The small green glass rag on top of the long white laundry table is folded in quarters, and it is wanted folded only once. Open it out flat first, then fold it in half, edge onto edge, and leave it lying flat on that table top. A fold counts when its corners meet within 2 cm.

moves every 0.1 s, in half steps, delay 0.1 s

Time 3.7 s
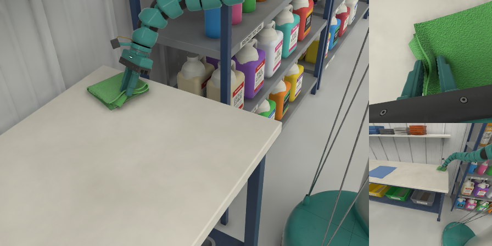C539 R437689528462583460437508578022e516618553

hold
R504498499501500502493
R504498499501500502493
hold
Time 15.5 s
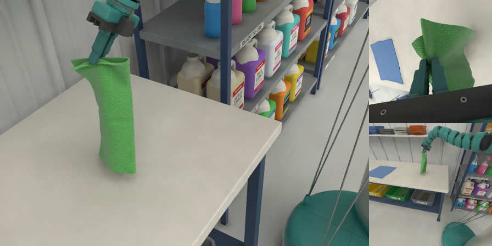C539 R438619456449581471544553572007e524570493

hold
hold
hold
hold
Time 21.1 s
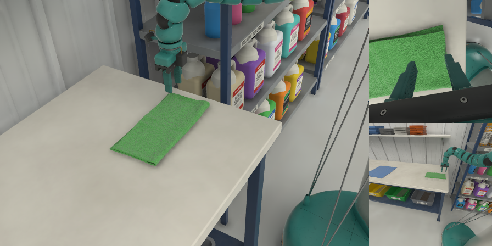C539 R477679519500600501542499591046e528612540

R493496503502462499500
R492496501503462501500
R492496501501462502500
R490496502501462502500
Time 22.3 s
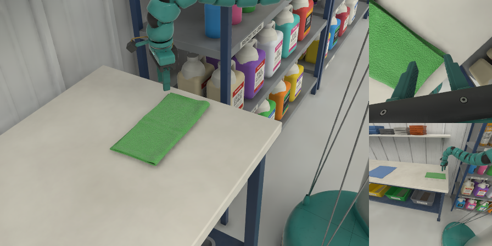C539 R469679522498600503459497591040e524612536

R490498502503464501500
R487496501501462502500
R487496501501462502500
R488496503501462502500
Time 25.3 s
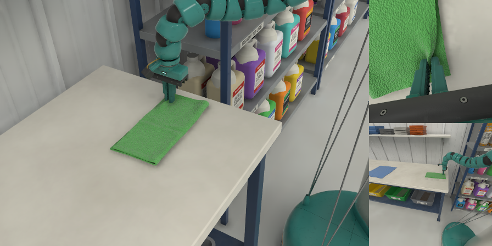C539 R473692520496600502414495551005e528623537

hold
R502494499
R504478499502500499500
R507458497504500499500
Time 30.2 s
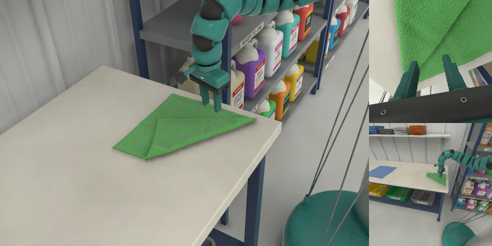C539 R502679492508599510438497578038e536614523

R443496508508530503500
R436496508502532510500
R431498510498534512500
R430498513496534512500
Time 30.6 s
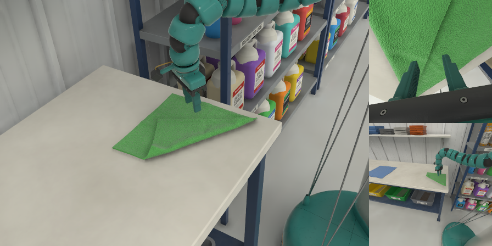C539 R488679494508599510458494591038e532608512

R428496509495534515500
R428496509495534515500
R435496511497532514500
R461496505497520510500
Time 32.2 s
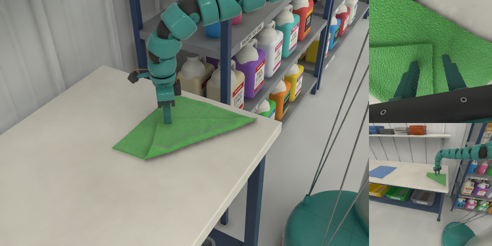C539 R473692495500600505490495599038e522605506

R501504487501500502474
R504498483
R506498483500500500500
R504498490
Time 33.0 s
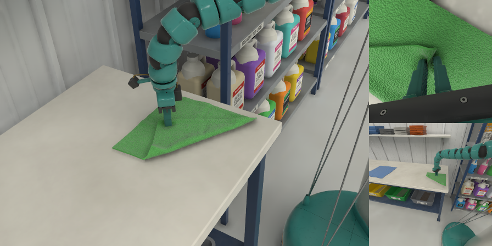C539 R473692492500600505490495599007e522605504

hold
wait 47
R502496499
R503478497499496503500
R506456493499490503500
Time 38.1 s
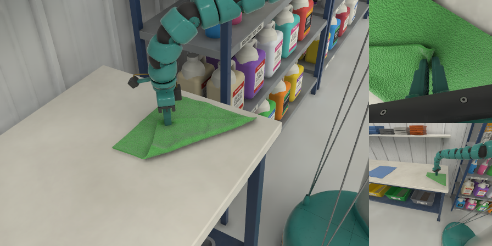C539 R473691492499600505489495599007e523604504

R513432480497484503500
R522420468497480503500
R528422450497478503500
R531434443499478503500
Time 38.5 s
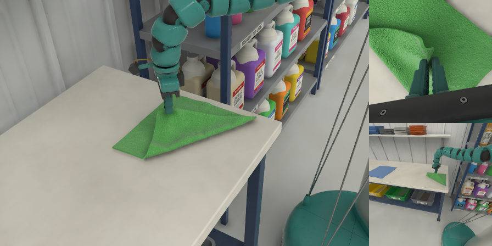C539 R476675486496600502476497597007e530601504

R523462461498486501500
R512488487
hold
hold
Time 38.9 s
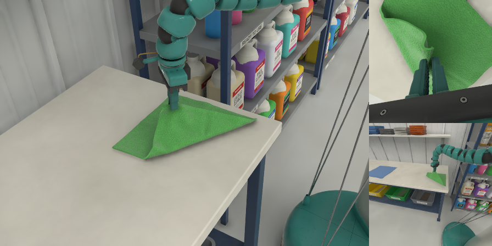C539 R478670481495600501470498595007e532600502

hold
R504498499
hold
hold
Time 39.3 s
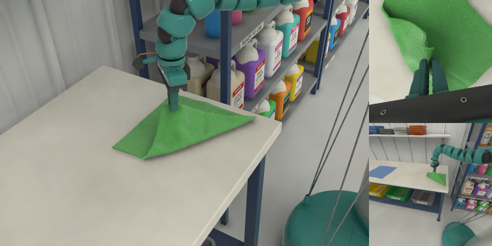C539 R478670481495600501470498595007e532600502

hold
hold
hold
hold
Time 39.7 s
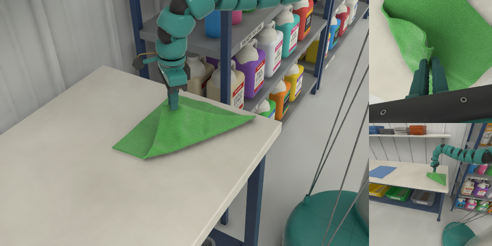C539 R478670481495600501470498595007e532600502

hold
hold
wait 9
R518484465499490503500
R535472430498482505500
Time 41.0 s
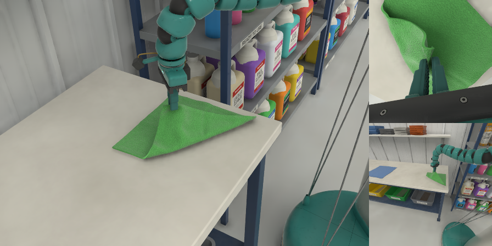C539 R479669478495600500467498595007e533600502

R545474413498478505500e529498458
R549486412497480503500e529500454
R546498411496480501500
R545510413497478503500
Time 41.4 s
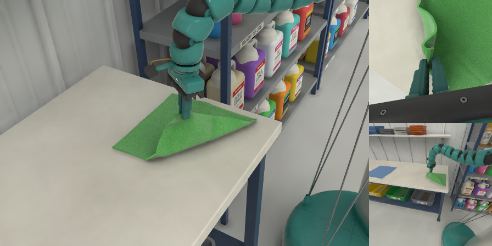C539 R488666460492600497453499589005e539600493

R543526418497478503500
R542540421495478504500
R537554430495478504500
R529562443495478504500
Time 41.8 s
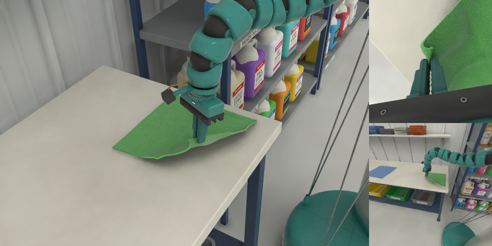C539 R497674443491599493440499580005e545605483

R519560462495482504500
R514556481497486503500
R507550491497488503500
R504548499497490503533e503516497
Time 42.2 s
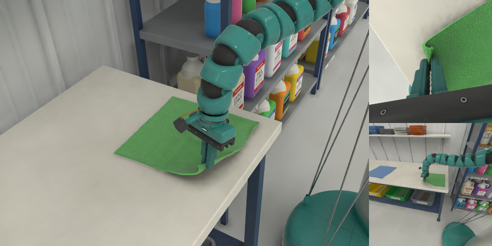C539 R500686437490599490431500572005e547609479

R502532499497492503500
hold
hold
hold
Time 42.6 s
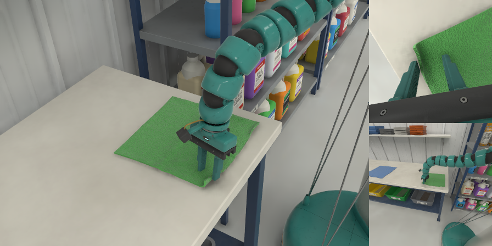C539 R500690436489599489428500570038e547611479

hold
R500494504
R495470519e497498520
R489442537e492494540
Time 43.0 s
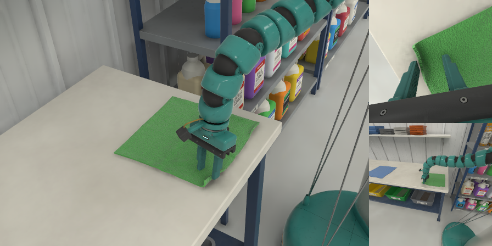C539 R499688438489599489428500570038e547611481

R485442560501498497500e483490556
R476464585503494497500e471496568
R468488605505492496500e463508581
R466496610507492495500
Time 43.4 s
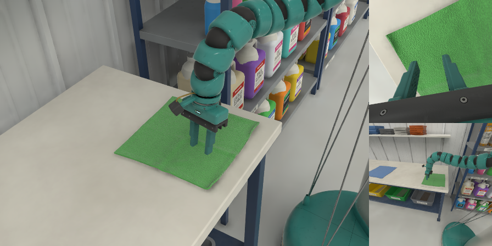C539 R494680454490599490426499567038e543611496

R465500613507494495500
R465498608504492494500
R467502612504492494500
R466500610505492496500
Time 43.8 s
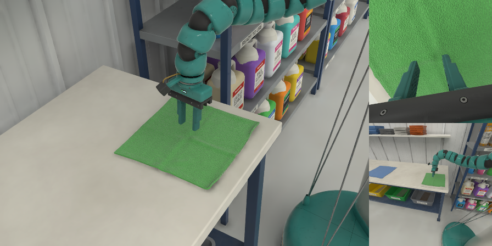C539 R487680478494600493422500563038e535613514

R467498608505494496500
R469496607505494496500
R467498608505492496500
R467498608505492496500
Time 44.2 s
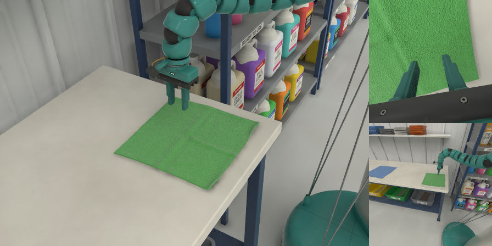C539 R479680501497600496419500558038e530613529

R467498608507492495500
R467496608507492497500
R475496583504494499500
R488498541
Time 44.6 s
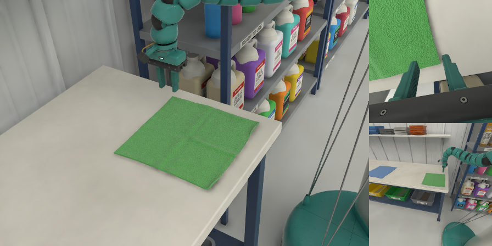C539 R472680522500600499416500554038e526611538

hold
hold
R504498499
R504514494
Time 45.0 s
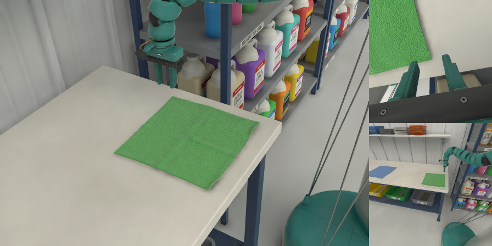C539 R472680524500600500415500553038e525611538

R504538483500498500500
R504550477500496500500
R505542479
R504532488501498502500e499508475
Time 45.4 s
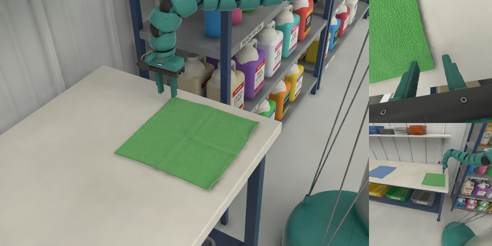C539 R472689520500600500415500552038e525615534

R503528492e497506477
R505520491500500500487e499506486
R510510494
R514500492501500502474
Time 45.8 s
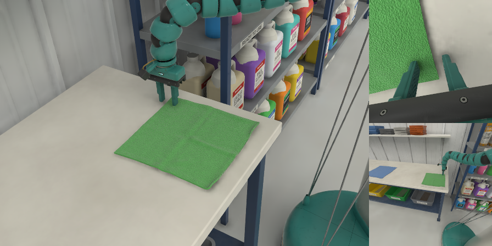C539 R473693519501600500414501552038e526616531

R516498492
R512500493
hold
R505500496
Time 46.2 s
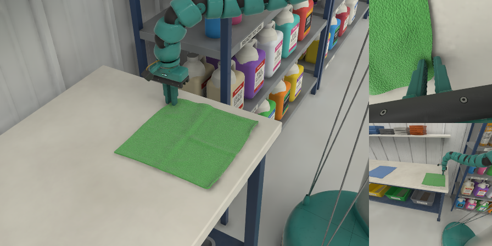C539 R475694518500600500414500552012e528618532

R503498497500500500494
R503498497500500500494
R504500499
hold
hold
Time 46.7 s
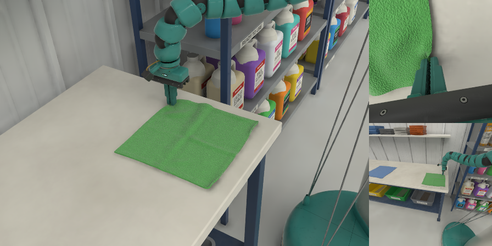C539 R475693518500600500414500552003e528618532

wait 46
R502500499e499490486
Re499482477
Re498480473
Re497480471
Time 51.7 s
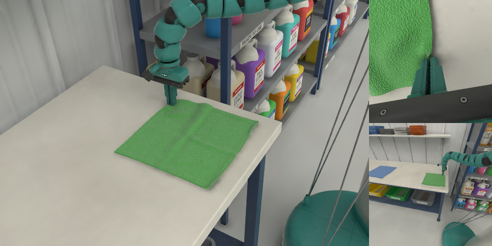C539 R475694518500600500414500552003e528615529

R502498499e497478471
Re495478472
Re495478472
Re493476472
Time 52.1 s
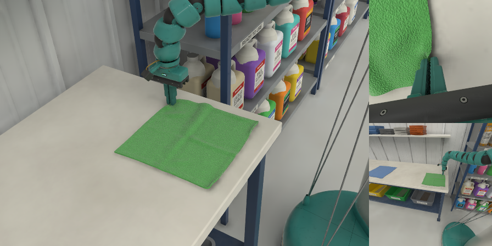C539 R475694518500600500414500552003e527610523

Re490478476
Re489476478
Re486474480
Re485474484
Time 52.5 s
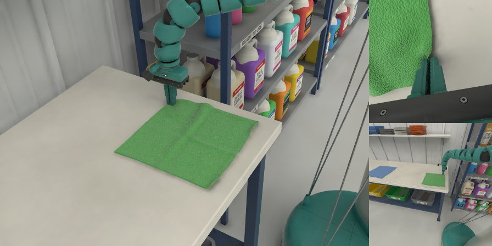C539 R475694518500600500414500552003e525604519

Re484472487
Re486476491
Re483476494
Re481480497
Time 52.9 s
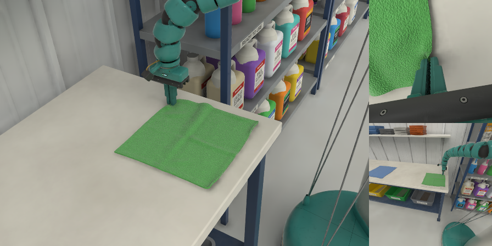C539 R475694518500600500414500552003e522598516

Re480476499
R503500501e478478500
Re480478504
Re477478503
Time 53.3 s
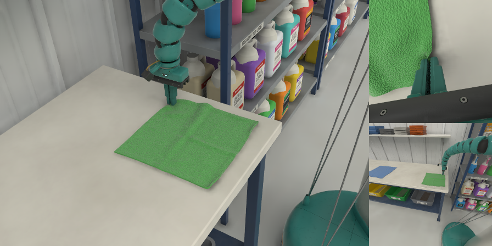C539 R475693518500600500414500552003e518593516

hold
R502500499
R504494499
R505472496502500499500
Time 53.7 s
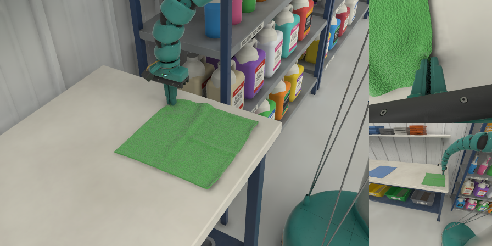C539 R475693518500600500414500551003e517590517

R510448492504500499500e485434500
R521426487507500495500e496418491
R532410477508500493500
R552414469513500489500
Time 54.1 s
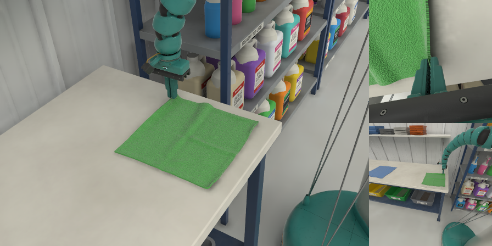C539 R478682516502600503414500551003e518576514

R567428463515500483500
R576440457517502478500
R581454455521502477500
R585466449522500479500
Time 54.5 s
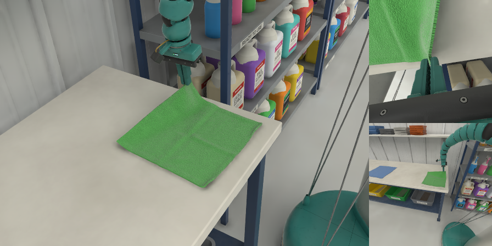C539 R492668508513598513415505552003e527569503

R590480445520500481500
R593494446520500486500
R583502454517500489500e545514441
R550502474e527514466
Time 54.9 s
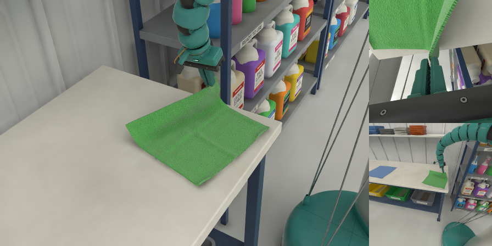C539 R510665497524593526415507553003e537569489

hold
hold
hold
hold
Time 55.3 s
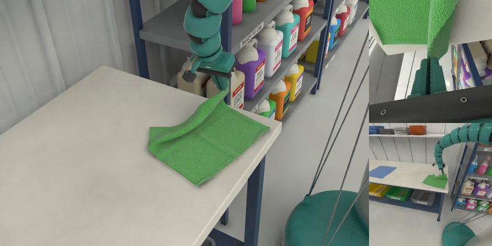C539 R513665495526592528416507553003e538570488

hold
hold
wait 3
R531510481503506501500
R561522463503510501500e524502480
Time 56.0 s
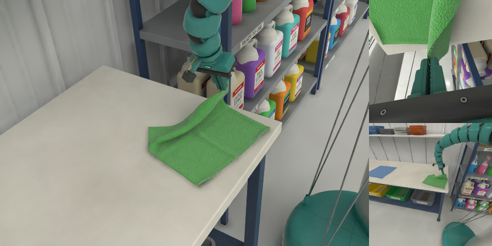C539 R514665494526592528416507554003e539570487

R573532456504512500500e526506474
R567538458503512503500e516508476
R561548465502514506500e514514481
R552550469497514508500
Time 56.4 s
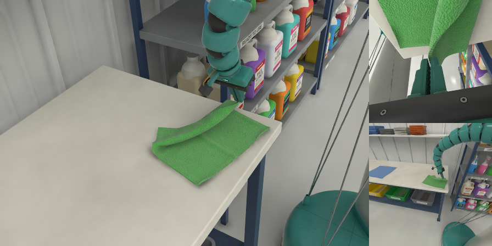C539 R528673486527592529421504561003e544573482

R533532480496508506500
hold
hold
R502498499
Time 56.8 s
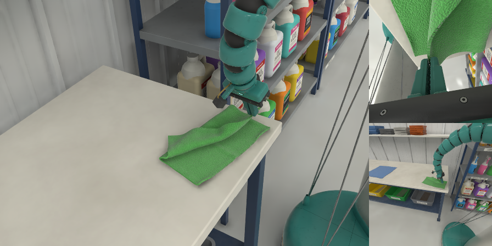C539 R533679482525593527424502565003e546574481

hold
hold
hold
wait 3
R510520494499504503500
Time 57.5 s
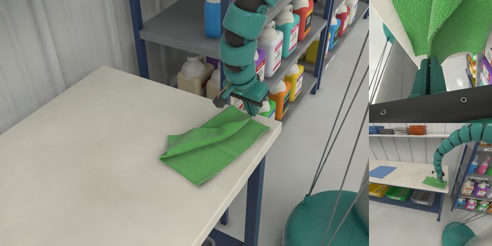C539 R533679482525593526424503565003e546574481

R516542487497508508500
R517552489496510510500
R514548492497508508535
R511530496498506505500
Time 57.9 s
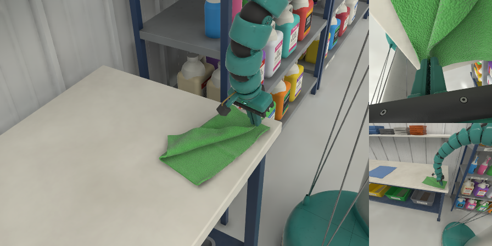C539 R536689480522595523427500569003e548581479

hold
R502500499498500501500
R503500501
hold
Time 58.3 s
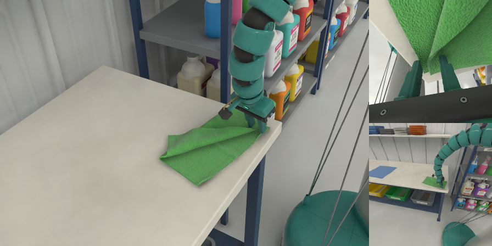C539 R537690479521595522428500570038e548581479

R498492501
R480462499500502500500
R461434498499504503500
R445446498497516508500
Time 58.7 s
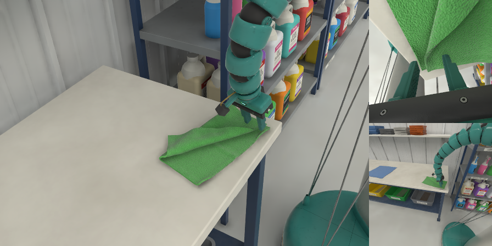C539 R532683479521595521429500571038e547576481

R435474500496528510500
R427494501496534512500e453496517
R426500499494534513500e451500517
R426502499494534513500
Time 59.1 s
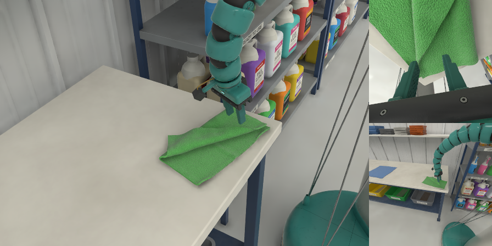C539 R517680479517598514447497585038e539574485

R425500500494534513500
R426500497493532514500
R423498496493534516500
R426500499495534515500
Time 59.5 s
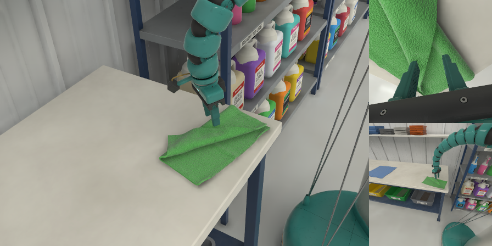C539 R501680478510599506469497595038e533578488

R426502499493534516500
R423500496493534516500
R431502499494532513500
R455498496496520510500
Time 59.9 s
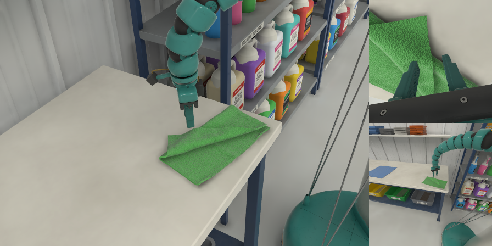C539 R485681478502600501494499600038e528584491

R485498500
R499498498
hold
R500502500
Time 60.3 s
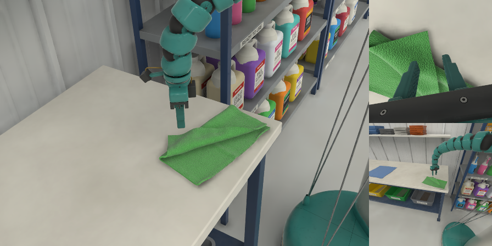C539 R483681478500600500497500600038e527585491

R491522499500502500500
R484544498500504500500
R486546497501506502500
R496536500
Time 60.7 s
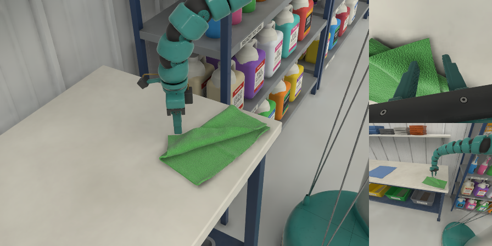C539 R480689478500600501499499600038e525594493

R499526496498502501500
R501526497498500501487
R500516496
R501504487498500501474
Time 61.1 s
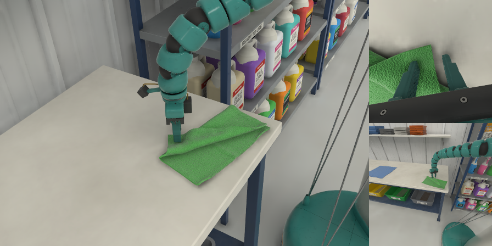C539 R480693477500600500500500600028e525601494

R502500484499500503500
R500500485498500505500
hold
hold
